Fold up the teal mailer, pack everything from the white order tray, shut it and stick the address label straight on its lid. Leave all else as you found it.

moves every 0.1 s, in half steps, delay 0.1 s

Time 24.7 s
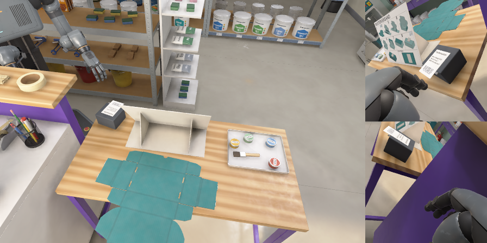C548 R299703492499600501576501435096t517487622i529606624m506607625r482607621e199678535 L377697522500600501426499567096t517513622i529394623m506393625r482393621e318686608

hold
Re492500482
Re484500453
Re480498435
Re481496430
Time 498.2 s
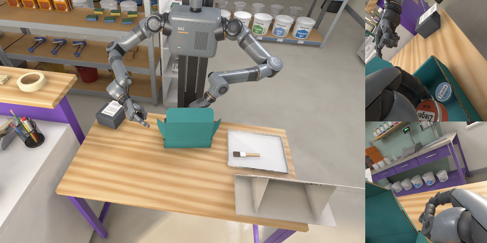C548 R466697440588547497495504400000t535577594i530610621m506541565r487538560e408674555 L525710449503598481599499511045t516486624i526424625m506425625r487458556e626663502

L504584500
L504588500
L502574501
L500550500
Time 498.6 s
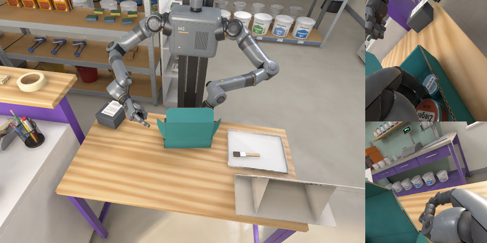C548 R466697441588547497495504400000t535577594i530610621m506541565r487538560e408674555 L526726449502598480599500510045t516486624i526424625m506425625r487458556e624669504

L500526500
hold
hold
hold
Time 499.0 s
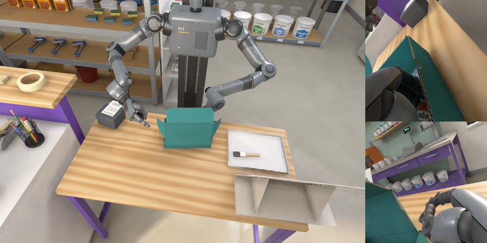C548 R466697441588547497495504400000t535577594i530610621m506541565r487538560e408674555 L526734448502598480599500510045t516486624i526424625m506425625r487458556e623672505

L500500500t501487498i500506499m500508498r500499500
Lt500495500i500502500m500503500
Lt500501500i500499500m500499500r500501500
Lt500501500r500501500
Lt500501500i500498500m500498500
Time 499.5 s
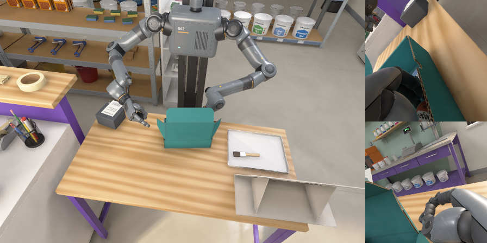C548 R466697441588547497495504400000t535577594i530610621m506541565r487538560e408674555 L526734448502598480599500510048t516488624i526423625m506424625r487458556e623672505

Lt500502500i500498500m500498500
Lt500504500i500495500m500494500r500500501
Lt501506500i501493500m500491499r500501505
Lt501503500
Lr500501505
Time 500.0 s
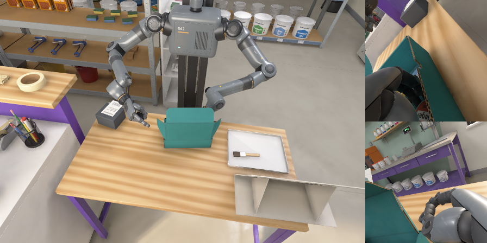C548 R466697441588547497495504400000t535577594i530610621m506541565r487538560e408674555 L526734448502598480599500510060t517493624i527417625m506417625r487459559e623672505

Lt500499500m500499500r500501506
hold
hold
L500464500
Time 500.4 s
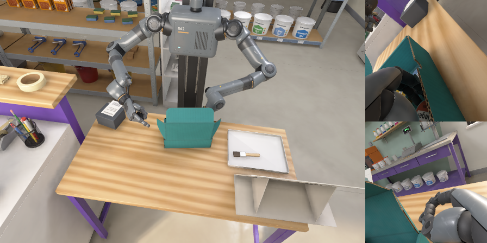C548 R466697441588547497495504400000t535577594i530610621m506541565r487538560e408674555 L526734448502598480599500510062t517493624i527415625m506414625r487460566e623672505

L500426500
L503408499
L505406499501498498500
L507430500503494499500r500500501
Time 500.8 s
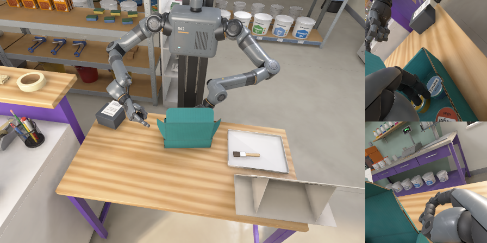C548 R466697441588547497495504400000t535577594i530610621m506541565r487538560e408674555 L526718448502598480599500511061t517492624i527415625m506414625r487460566e625667504

L511462502503488502500
L519482507502480504500
L527492509502474504500e523492523
L518498508502484501500e516494516
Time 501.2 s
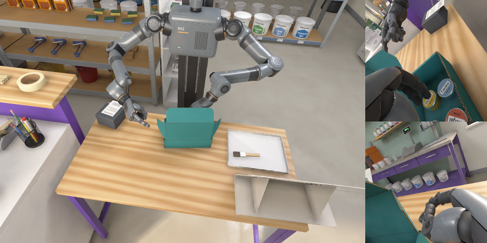C548 R466697440588547497495504400000t535577594i530610621m506541565r487538560e408674555 L529710449503598482597501522061t517492624i527415625m506414625r487460567e629663505

hold
L500500500
hold
L503498502500496500500t500497500i500503500m500503500
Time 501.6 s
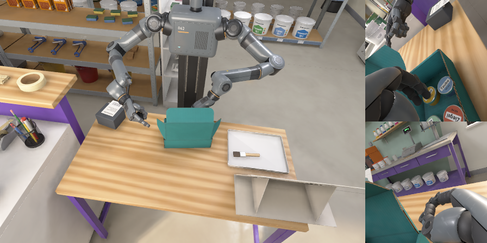C548 R466697440588547497495504400000t535577594i530610621m506541565r487538560e408673555 L531710450504598482596501527061t517492624i527415625m506414625r487460567e631662507

L523498509502486501500t500495500i500505500m500505500
L544496517503476502500m500505500
L554496523502472504500t500496500i500505500m500505500
L558496523502470504500t500496500
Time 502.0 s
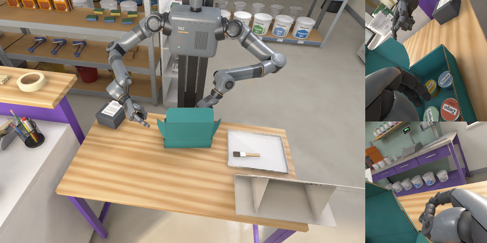C548 R466697441588547497495504400000t535577594i530610621m506541565r487538560e408673555 L537709453505599484592502539053t517488624i527419625m506419625r487460567e634661511

L559498518503470502500i500502500r500500499
L559500514503470502500t500499500
L558500509503472502500t500498500i500502500m500502500
L556500503502472504500t500499500i500501500m500501500
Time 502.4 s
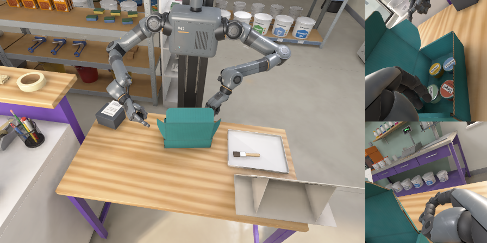C548 R466697441588547497495504400000t535577594i530610621m506541565r487538560e408673555 L550709457505599488581503559047t517485624i526422625m506422625r487460566e643657523

L557502494502470504500r500500501
L555504489505470503500i500499500m500499500
L560504482503470502500
L561504476503470502500
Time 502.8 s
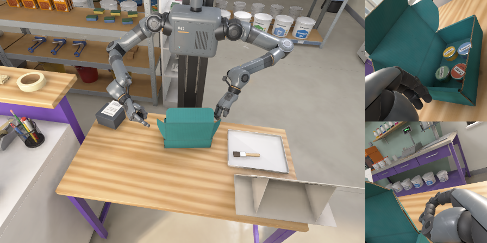C548 R466697441588547497495504400000t535577594i530610621m506541565r487538560e408673555 L563709455505600492565503576046t517484624i526422625m506422625r487460567e647651531

L561504468503470502500
L558506465503472502500
L555508463503472502500
L548508461502470504500
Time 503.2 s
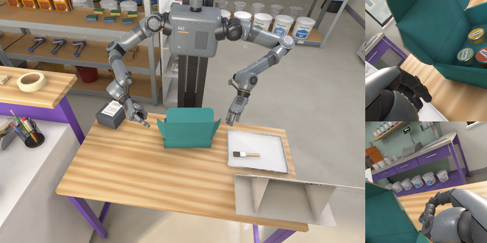C548 R466697441588547497495504400000t535577594i530610621m506541565r487538560e408673555 L576710448504600495547502588046t517484624i526422625m506422625r487460567e649648535

L540510461503472502500
L533512457502476501500
L524514447502478501500
L519520437502480501500
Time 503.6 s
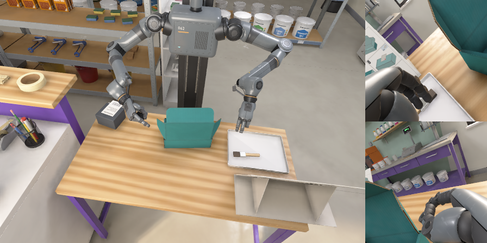C548 R466697441588547497495504400000t535577594i530610621m506541565r487538560e408673555 L584713439502600498528501596046t517484624i526422625m506422625r487460567e647652534

L515526423501480503500
L511530414501480503500
L507532406502480501500
L502532410500482500500
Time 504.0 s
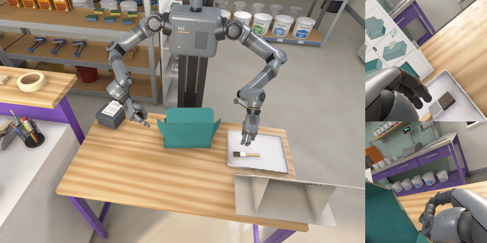C548 R466697441588547497495504400000t535577594i530610621m506541565r487538560e408673555 L587719421501600501513499599046t517484624i526422625m506422625r487460567e640663524

L498520445500490500500
L499506483
hold
hold
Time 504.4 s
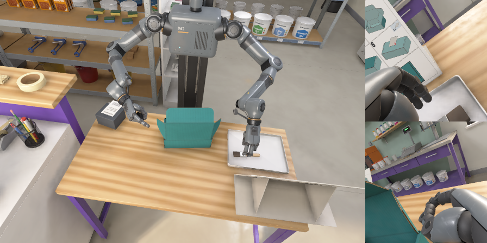C548 R466697440588547497495504400000t535577594i530610621m506541565r487538560e408673555 L587722411500600502506498600046t517484624i526422625m506422625r487460567e633668514

hold
hold
L499500497
L501500498
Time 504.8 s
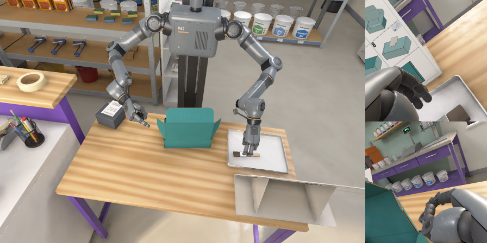C548 R466697440588547497495504400000t535577594i530610621m506541565r487538560e408673555 L587722411501600501506499600046t517484624i526422625m506422625r487460567e633668515

hold
hold
hold
L498518499500498500500e498502499
L498536499
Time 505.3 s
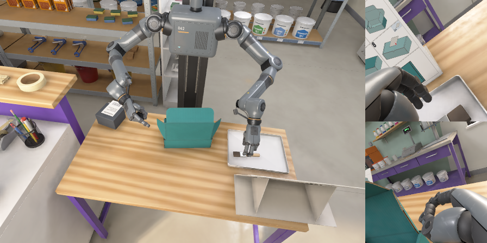C548 R466697441588547497495504400000t535577594i530610621m506541565r487538560e408673555 L587722411500600501506499600046t517484624i526422625m506422625r487460567e633668515

L497544501
L498544503
L499536502
L500526500
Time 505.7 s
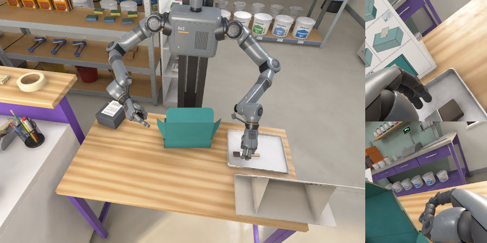C548 R466697440588547497495504400000t535577594i530610621m506541565r487538560e408674555 L587731411500600502505498600046t517484624i526422625m506422625r487460567e631672515

L500516500
hold
hold
Lt500497500i500503500m500503500
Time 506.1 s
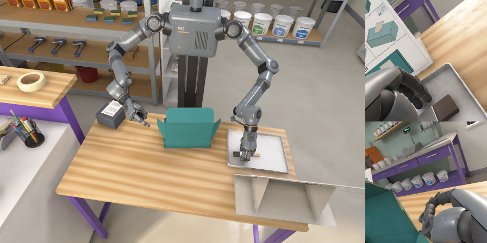C548 R466697441588547497495504400000t535577594i530610621m506541565r487538560e408673555 L586735411500600501505499600046t517484624i526422625m506422625r487460567e630673515

Lt500495500i500505500m500505500
hold
Lt500495500i500505500m500505500
Lt500495500i500505500m500505500
Li500505500m500505500
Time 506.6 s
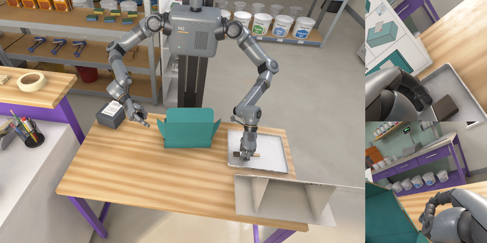C548 R466697441588547497495504400000t535577594i530610621m506541565r487538560e408674555 L586735411500600501505499600038t517481624i526427625m506427625r487460567e630673515

Lt500495500i500505500m500505500
Lt500494500i500505500m500505500
L502500501t500494500i500505500m500505500
L502498501t500498500i499505500m500505500
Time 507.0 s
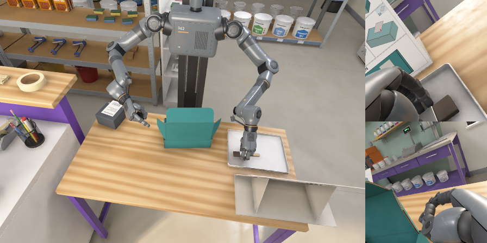C548 R466697441588547497495504400000t535577594i530610621m506541565r487538560e408674555 L586734411500600501505499600029t516478624i525433625m506433625r487460567e630673515

L502498501t501494499i500502499m500502499r500500499
Lt501487497i500505498m500504498r500500497
Lt502479494i499507497m500507496
Lt502479494i499509497r500500497
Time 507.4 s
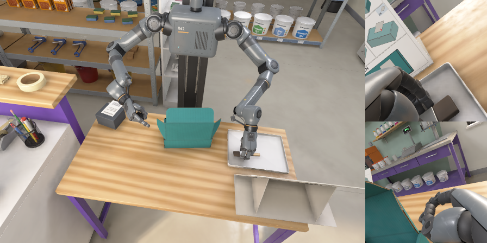C548 R466697441588547497495504400000t535577594i530610621m506541565r487538560e408674555 L587734412500600501505499600026t517477624i525434625m506434625r487460566e630673515

Li499510498m500510497r500500497
Li499511497r500500497
Lr500500497
Lm500510496r500500497
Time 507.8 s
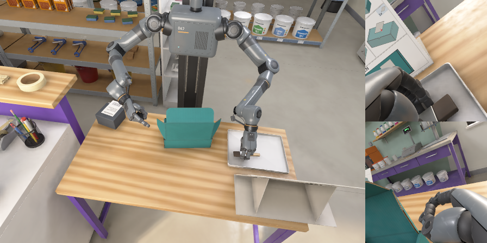C548 R466697441588547497495504400000t535577594i530610621m506541565r487538560e408674555 L587734412500600501505499600025t517475623i525434625m506434625r487460562e630673515

hold
Lr500499497
hold
L501498503
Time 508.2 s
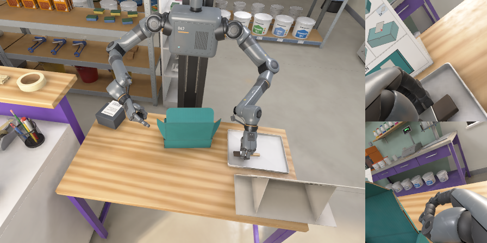C548 R466697441588547497495504400000t535577594i530610621m506541565r487538560e408674555 L587734412500600501505499600025t517476623i525434625m506435625r487460559e630673515

Lr500499499
L500500500
L500498500
L500490500
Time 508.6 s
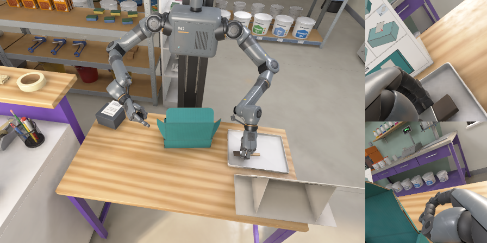C548 R466697441588547497495504400000t535577594i530610621m506541565r487538560e408674555 L587734412500600501505499600025t517476623i525434625m506435625r487458557e630673515

L500484500
L500478500
L500474500
L500468500
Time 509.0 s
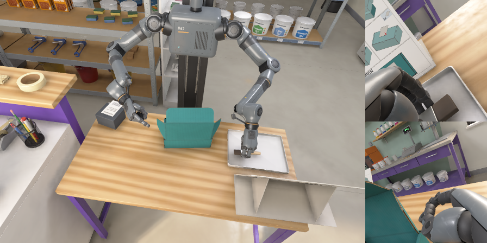C548 R466697441588547497495504400000t535577594i530610621m506541565r487538560e408674555 L587730412500600501505499600025t517476623i525434625m506435625r487458557e631672515

L501464503
L500460507
L502470508
L501486503
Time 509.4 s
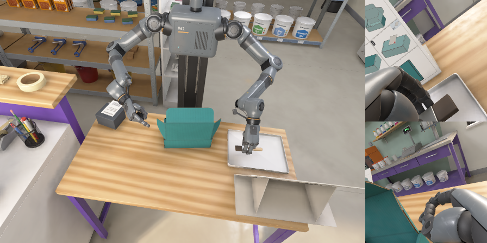C548 R466697441588547497495504400000t535577594i530610621m506541565r487538560e408674555 L587722413500600501505499600025t517476623i525434625m506435625r487458557e633669515

hold
hold
hold
L500488547
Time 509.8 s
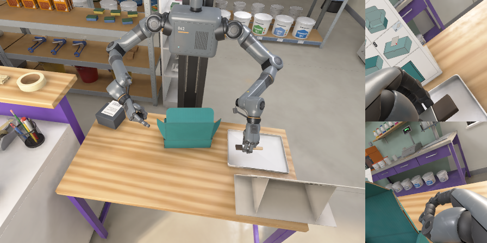C548 R466697440588547497495504400000t535577594i530610621m506541565r487538560e408674555 L587722413500600501505499600025t517476623i525434625m506435625r487458557e634668516

L500478591500498500500e548472563
L496474602
L489474593
L480478581
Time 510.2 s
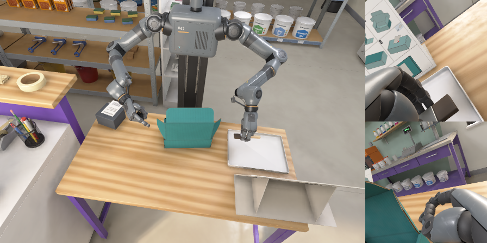C548 R466697441588547497495504400000t535577594i530610621m506541565r487538560e408674555 L586717431500600501504499600025t517476623i525434625m506435625r487458557e641663526

L469482568
L463482555500498500500
L459482546
L446486540502498501500
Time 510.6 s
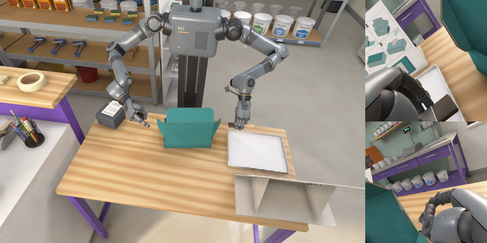C548 R466697440588547497495504400000t535577594i530610621m506541565r487538560e408674555 L579713444500600500504500600025t517476623i525434625m506435625r487458557e645660534

L429488537
L419490531500498500500e471540462
L416494525500498500500e460544453
L415496517503498499500t501481495m500510496r500499499e451548450
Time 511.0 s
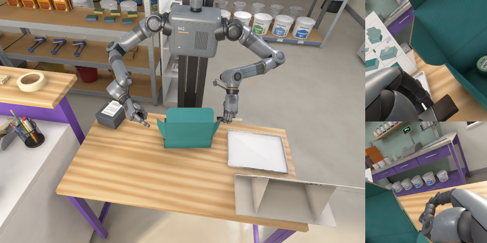C548 R466697441588547497495504400000t535577594i530610621m506541565r487538560e408674555 L564711452500600500502500600024t517476623i525434625m506435625r487458557e641667530

L417494511502498501500e443546448
L419498499500498500500e438542445
L419500487500498500500e432536441
L419498480500498500500e428528441
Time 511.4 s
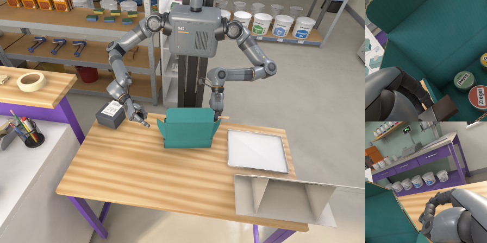C548 R466697441588547497495504400000t535577594i530610621m506541565r487538560e408674555 L545710453501600501500499600024t516476623i525435624m506435625r486457556e629677518

L418498477500498500500e426522445
L413500474e419516448
L409502474e416510450
L410502475e417506456
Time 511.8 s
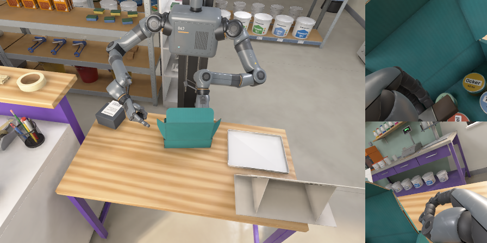C548 R466697441588547497495504400000t535577594i530610621m506541565r487538560e408673555 L526710448501600501499499600024t516476623i525435624m506435625r486457556e612682505

L418506474e425502462
L442520477e448500478
L467538481499500502500e471504494
L486560489e489512507
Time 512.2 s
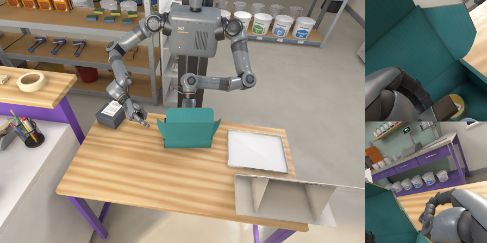C548 R466697440588547497495504400000t535577594i530610621m506541565r487538560e408674555 L511713443501600501499499600024t516476623i525435624m506435625r486457556e596683497

L495572497e498516515
L500556500
L502528501
L503512502
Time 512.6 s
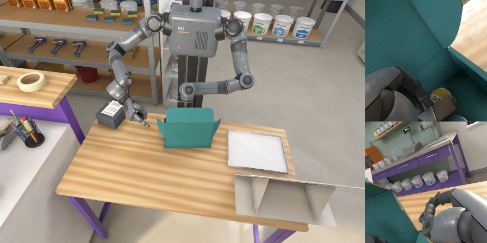C548 R466697440588547497495504400000t535577594i530610621m506541565r487538560e408673555 L509726442501600501499499600024t516476623i525435624m506435625r486457556e594685499

L503508502
hold
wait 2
L500500500t501490498i500505499m500505498
Lt500501500i500501500m500501500
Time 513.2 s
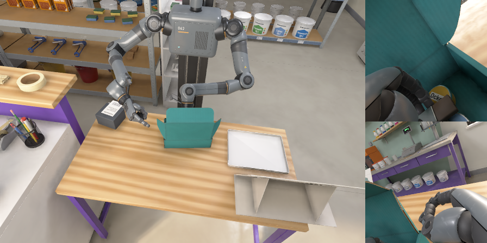C548 R466697441588547497495504400000t535577594i530610621m506541565r487538560e408673555 L510727442500600501499499600024t516476623i525435624m506435625r486457556e595686500

Li500499500m500499500
Lt500501500i500498500m500498500
Lt500501500i500497500m500497500
Lt500502500i500497500m500497500
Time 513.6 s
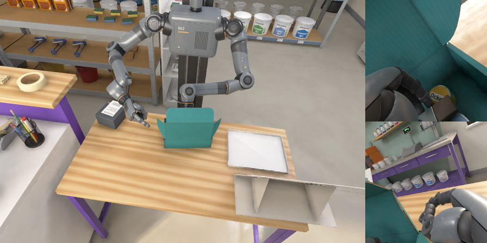C548 R466697441588547497495504400000t535577594i530610621m506541565r487538560e408673555 L510727442500600501499499600029t516478624i525433625m506433625r486457556e595686500

Lt501506500i501493500m500492500r500501504
Lt501504500r500503506
Lt501502500m500495500r500503507
Lr500501506
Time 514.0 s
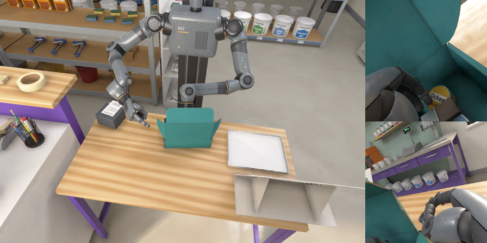C548 R466697441588547497495504400000t535577594i530610621m506541565r487538560e408673555 L510727442500600501499499600040t517482624i526426625m506425625r487459560e595686500

Lr500500505
hold
hold
L500464500
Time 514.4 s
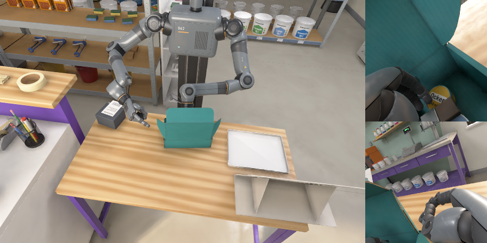C548 R466697441588547497495504400000t535577594i530610621m506541565r487538560e408673555 L510727442500600501499499600041t517482624i526425625m506424625r487460566e595686500

L504428505499500502500
L515422523500500507500
L524434535500500512500e536496510
L518462525e528496507
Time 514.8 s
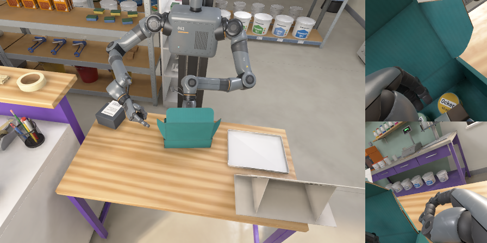C548 R466697440588547497495504400000t535577594i530610621m506541565r487538560e408673555 L512714445496600501499499600041t517482624i526425625m506424625r487460566e597685500

L508488510501500503500
hold
hold
hold
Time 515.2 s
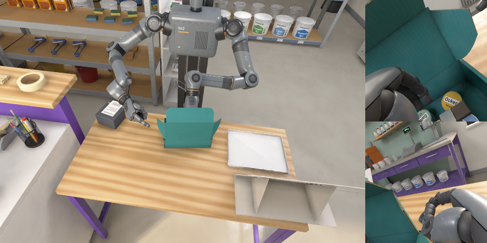C548 R466697440588547497495504400000t535577594i530610621m506541565r487538560e408673555 L513710447494600501499499600041t517482624i526425625m506424625r487460566e601684501

hold
L528492516500500512500
L555484528499500525500
L574484532501500531500
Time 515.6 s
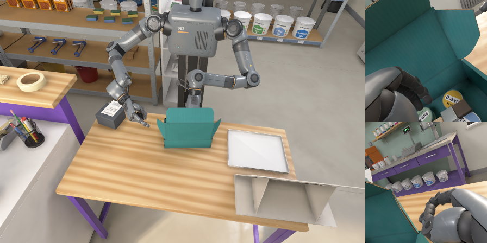C548 R466698440588547497495504400000t535577594i530610621m506541565r487538560e408673555 L517709449488599501499499600041t517482624i526425625m506424625r487460566e604685503

L583486528501500531500
L580488517501500531500e594480588
L572490508499500530500e582472586
L568490503499500530500
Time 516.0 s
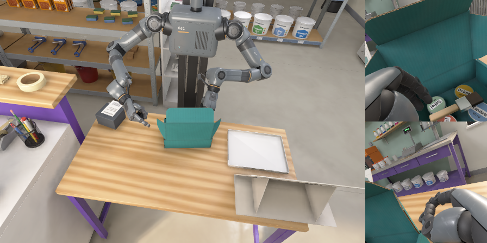C548 R466697441588547497495504400000t535577594i530610621m506541565r487538560e408674555 L533706454465594500499499600041t517482624i526425625m506424625r487460566e625683521

L568490503501500531500
L566488502501500531500
L564490498499498530500
L560492496499498530500
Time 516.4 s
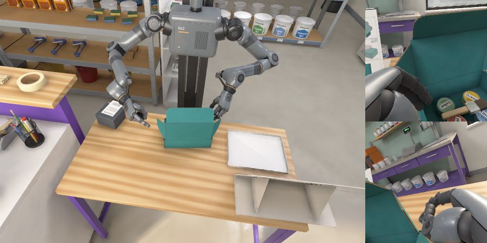C548 R466697441588547497495504400000t535577594i530610621m506541565r487538560e408674555 L547703454444583500499499600041t517482624i526425625m506424625r487460566e638676540

L558494492502498529500
L555496486502496529500
L552498479501496531500
L546496474501496531500
